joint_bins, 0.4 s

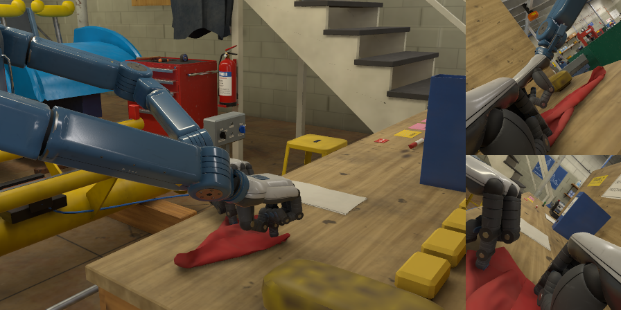R joints 82 60 -104 79 139 -19 -57, 877 -406 880, 28 21 -94, 76 55 34, 0, tips 30 63 114, 24 68 177, 9 62 105, -14 57 94, -31 55 84. L joints 73 8 -100 71 62 1 15, 795 -314 875, 23 -55 -80, -32 74 -60, 0, tips 30 -63 114, 24 -69 177, 8 -62 106, -14 -57 94, -31 -55 85. Torso joints 381. Camera 682 -1381 1345, 10 96 -28, 99 -11 -1

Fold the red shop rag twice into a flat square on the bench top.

120 125 140 114 133 118 118 0 128 128 128 128 128 128 128 128 128 128 128 128 128 128 128 128 128 128 128 128 128 128 0 128 128 128 128 128 128 128 128 128 128 128 128 128 128 128 128
